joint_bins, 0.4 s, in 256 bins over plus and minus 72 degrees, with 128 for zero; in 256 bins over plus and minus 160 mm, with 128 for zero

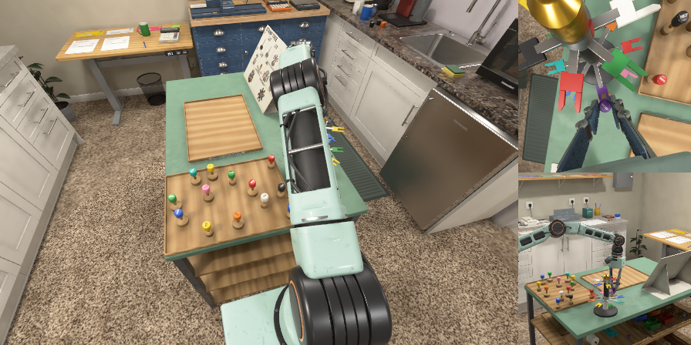R joints 8 65 -25 46 19 77 128, 652 -212 119, -10 -5 -99, -45 89 0, 25. Torso joints 431. Base. Head -15 50. Camera -6 115 703, 62 -17 -77, -26 -97 0

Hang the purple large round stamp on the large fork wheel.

128 126 128 133 128 125 126 38 128 128 128 128 128 128
